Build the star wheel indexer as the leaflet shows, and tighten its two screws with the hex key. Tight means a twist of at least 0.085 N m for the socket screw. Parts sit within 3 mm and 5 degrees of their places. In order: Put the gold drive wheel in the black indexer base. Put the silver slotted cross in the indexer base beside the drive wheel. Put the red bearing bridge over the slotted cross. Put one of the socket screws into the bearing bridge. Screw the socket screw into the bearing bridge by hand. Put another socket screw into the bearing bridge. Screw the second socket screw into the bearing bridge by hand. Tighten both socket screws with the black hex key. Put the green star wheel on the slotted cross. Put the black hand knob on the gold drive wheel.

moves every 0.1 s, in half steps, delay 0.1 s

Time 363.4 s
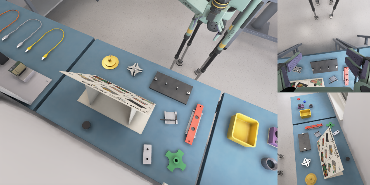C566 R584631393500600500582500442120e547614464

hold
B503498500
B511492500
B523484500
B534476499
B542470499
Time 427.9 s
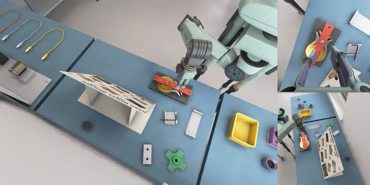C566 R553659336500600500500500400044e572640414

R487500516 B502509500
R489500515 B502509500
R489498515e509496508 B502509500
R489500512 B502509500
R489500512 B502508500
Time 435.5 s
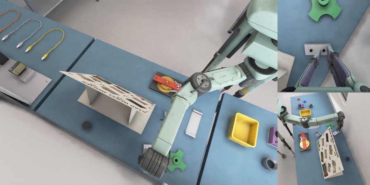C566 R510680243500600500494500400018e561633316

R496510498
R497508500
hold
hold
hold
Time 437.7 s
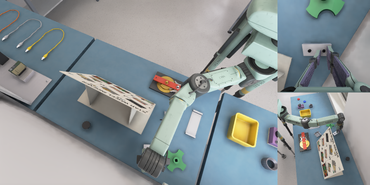C566 R509683243500600500494500400018e560634316

R500502500
hold
R500502500
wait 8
R499502498
hold
hold
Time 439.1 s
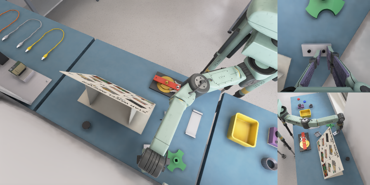C566 R509684243500600500494500400018e560635316

R500504500
hold
R500500500
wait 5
R500500500500500500489
hold
hold
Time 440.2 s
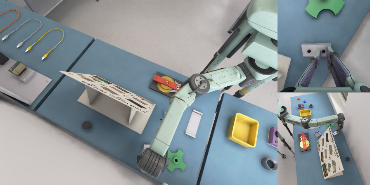C566 R509684243500600500494500400010e560635316

hold
hold
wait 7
R500488500
R500474500
R502458499
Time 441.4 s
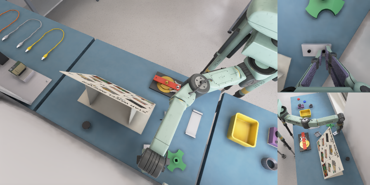C566 R508682243500600500494500400009e561634315

R504452499
R518450509
R536456522
R555462538
R568470547
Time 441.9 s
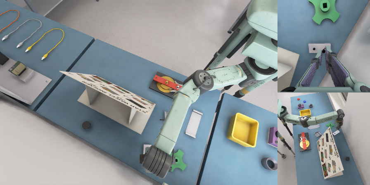C566 R514670246499600500494500400009e560626324

R569478555499500498500
R563486557
R554490559
R546492561
R543494563
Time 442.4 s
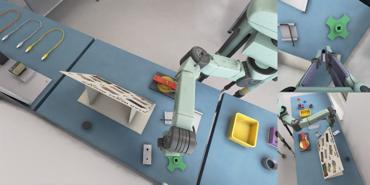C566 R530665261499600499494499400009e560621348

R541494568
R540496573
R541496578
R537498573
R536500571e525494573
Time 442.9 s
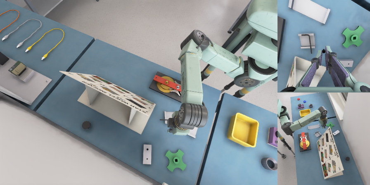C566 R541664280499600499494499400009e564619369

R532500570
R531498568
R524498563
R514500561
R503500563
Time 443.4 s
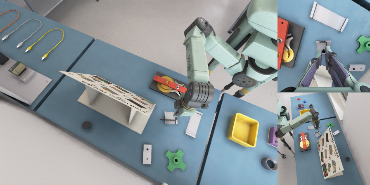C566 R549664298499600499494499400009e571620386

R495500566
R488502573
R479502575
R472502578e533514548
R466500578
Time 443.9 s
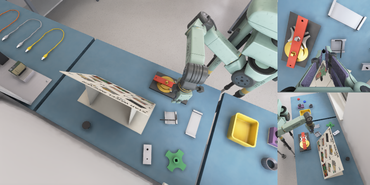C566 R546664317500600499494499400009e579624401

R463500578
R465502574
R464504572
R462506570e530494524
R463512568e535480520
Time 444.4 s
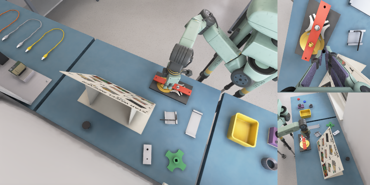C566 R536665337500600499494499400009e586627410

R466518562
R467524554
R469528544
R476524533
R482516525
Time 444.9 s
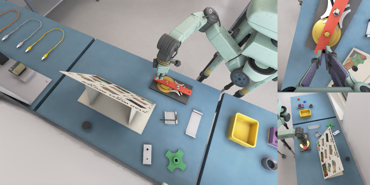C566 R527671352500600499494499400009e590630414

R490508513
hold
hold
hold
hold
hold
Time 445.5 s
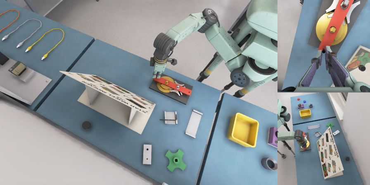C566 R525672354500600500494500400009e590631414

hold
hold
R497500500
R496500501
R496500501
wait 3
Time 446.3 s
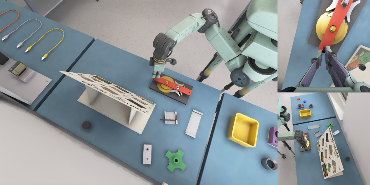C566 R525672354500600500494500400009e590631414

R500502500
hold
R500504500
hold
R500502500
R500502500
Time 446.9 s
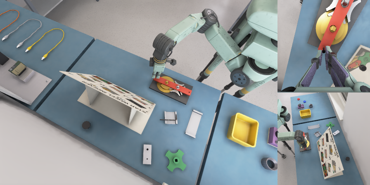C566 R525673354500600500494500400009e590631414

R500504500
hold
R500502500
R500502500
hold
R500502500
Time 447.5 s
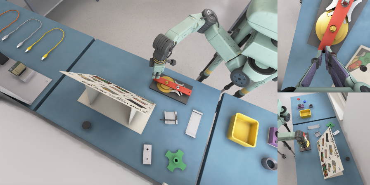C566 R525673354500600500494500400009e590631414

R500502500
R500502500
R500502500
R500502500
R500502500
